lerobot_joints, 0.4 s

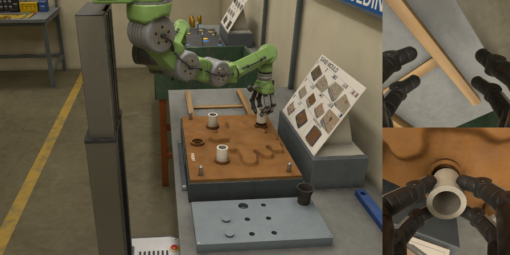R joints -38 43 14 41 139 120 56, 541 161 165, 0 0 -100, -51 86 0, 20, tips 19 -17 146, 18 19 146, -18 18 146, -18 -17 146. L joints 71 -25 72 65 60 -148 -47, 206 552 192, 0 0 -100, -80 59 0, 63, tips 18 39 146, 18 -40 146, -18 -39 146, -18 39 147. Torso joints 814. Base. Camera 116 -1481 891, 6 90 -43, 100 -7 0
{"right_j1.pos": -37.9, "right_j2.pos": 42.8, "right_j3.pos": 13.7, "right_j4.pos": 41.2, "right_j5.pos": 138.7, "right_j6.pos": 120.5, "right_j7.pos": 56.3, "right_grip.pos": 16, "right_thumb_x.pos": 19.3, "right_thumb_y.pos": -17.2, "right_thumb_z.pos": 145.9, "right_index_x.pos": 18.4, "right_index_y.pos": 18.8, "right_index_z.pos": 146.1, "right_middle_x.pos": -18.4, "right_middle_y.pos": 17.8, "right_middle_z.pos": 146.0, "right_ring_x.pos": -18.4, "right_ring_y.pos": -17.4, "right_ring_z.pos": 146.0, "left_j1.pos": 70.5, "left_j2.pos": -24.9, "left_j3.pos": 72.3, "left_j4.pos": 65.4, "left_j5.pos": 59.7, "left_j6.pos": -147.5, "left_j7.pos": -47.2, "left_grip.pos": 50, "left_thumb_x.pos": 18.1, "left_thumb_y.pos": 38.9, "left_thumb_z.pos": 146.4, "left_index_x.pos": 18.4, "left_index_y.pos": -39.8, "left_index_z.pos": 146.5, "left_middle_x.pos": -18.4, "left_middle_y.pos": -39.3, "left_middle_z.pos": 146.5, "left_ring_x.pos": -18.4, "left_ring_y.pos": 39.2, "left_ring_z.pos": 146.6, "t1.pos": 813.6, "forward.pos": 0.0, "left.pos": 0.0, "turn_left.pos": 0.0}

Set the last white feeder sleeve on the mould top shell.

{"right_j1.pos": -37.5, "right_j2.pos": 42.7, "right_j3.pos": 13.0, "right_j4.pos": 41.2, "right_j5.pos": 139.8, "right_j6.pos": 119.5, "right_j7.pos": 56.5, "right_grip.pos": 4, "right_thumb_x.pos": 18.4, "right_thumb_y.pos": -0.2, "right_thumb_z.pos": 138.3, "right_index_x.pos": 20.4, "right_index_y.pos": -5.2, "right_index_z.pos": 136.1, "right_middle_x.pos": -16.4, "right_middle_y.pos": -6.2, "right_middle_z.pos": 136.0, "right_ring_x.pos": -16.4, "right_ring_y.pos": 4.6, "right_ring_z.pos": 136.0, "left_j1.pos": 70.5, "left_j2.pos": -24.9, "left_j3.pos": 72.3, "left_j4.pos": 65.4, "left_j5.pos": 59.7, "left_j6.pos": -147.5, "left_j7.pos": -47.2, "left_grip.pos": 50, "left_thumb_x.pos": 18.1, "left_thumb_y.pos": 39.1, "left_thumb_z.pos": 146.4, "left_index_x.pos": 18.4, "left_index_y.pos": -40.3, "left_index_z.pos": 146.5, "left_middle_x.pos": -18.4, "left_middle_y.pos": -39.7, "left_middle_z.pos": 146.5, "left_ring_x.pos": -18.4, "left_ring_y.pos": 40.1, "left_ring_z.pos": 146.6, "t1.pos": 813.6, "forward.pos": 0.0, "left.pos": -0.1, "turn_left.pos": 0.0}
